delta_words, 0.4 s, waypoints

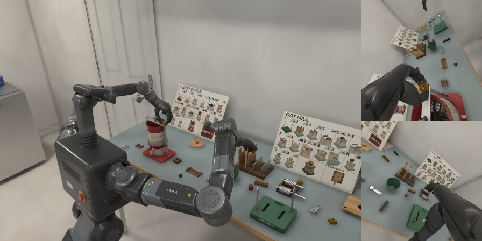R 194 719 1027, 0 100 1, 70 0 71, 96, tips 13 -27 114, 21 122 114, 4 122 115, -13 123 111, -29 119 91. L -137 748 1453, 2 100 2, -96 2 29, 20, tips 16 -28 124, 24 -63 125, 6 -63 126, -10 -43 56, -22 -42 51. Base. Camera 991, -3 46 89, 100 6 0

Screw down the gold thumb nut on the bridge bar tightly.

R right 0 tipaway 0t502498500i500500499m500500500r500500500l500500500 L away 2 cw 24 close 14t497489497i500506499m500507497r500500500l500500500 B500500500
